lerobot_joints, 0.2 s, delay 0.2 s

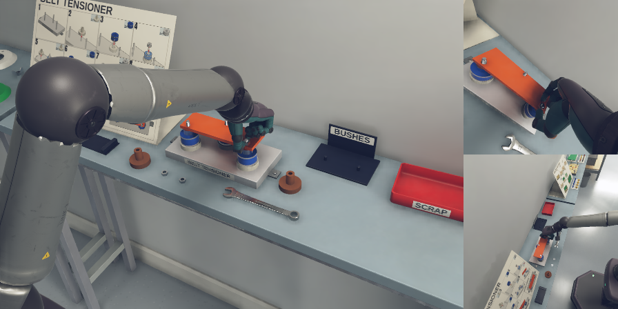R joints 34 29 30 93 -9 27 -11, 621 -71 956, -2 -2 -100, 99 10 -2, 8, tips 17 30 106, 18 64 108, 7 43 74, -10 40 65, -21 39 59. Torso joints 606. Base. Camera -100 -523 1641, 64 43 -64, 52 -85 -6
{"j1.pos": 33.9, "j2.pos": 29.0, "j3.pos": 29.7, "j4.pos": 92.6, "j5.pos": -9.3, "j6.pos": 26.9, "j7.pos": -11.0, "grip.pos": 9, "thumb_x.pos": 17.5, "thumb_y.pos": 30.1, "thumb_z.pos": 105.9, "index_x.pos": 17.6, "index_y.pos": 63.9, "index_z.pos": 107.6, "middle_x.pos": 6.6, "middle_y.pos": 43.2, "middle_z.pos": 74.0, "ring_x.pos": -9.8, "ring_y.pos": 39.7, "ring_z.pos": 64.8, "little_x.pos": -21.2, "little_y.pos": 38.9, "little_z.pos": 58.9, "t1.pos": 606.1, "forward.pos": 0.0, "left.pos": 0.0, "turn_left.pos": 0.0}

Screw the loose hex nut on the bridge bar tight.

{"j1.pos": 49.8, "j2.pos": 51.5, "j3.pos": 58.0, "j4.pos": 71.8, "j5.pos": -8.4, "j6.pos": 59.8, "j7.pos": -67.0, "grip.pos": 10, "thumb_x.pos": 17.5, "thumb_y.pos": 29.9, "thumb_z.pos": 106.5, "index_x.pos": 17.4, "index_y.pos": 63.1, "index_z.pos": 108.3, "middle_x.pos": 6.6, "middle_y.pos": 43.3, "middle_z.pos": 74.2, "ring_x.pos": -9.8, "ring_y.pos": 40.1, "ring_z.pos": 66.3, "little_x.pos": -21.0, "little_y.pos": 38.8, "little_z.pos": 59.3, "t1.pos": 605.5, "forward.pos": 0.0, "left.pos": -0.1, "turn_left.pos": 0.0}
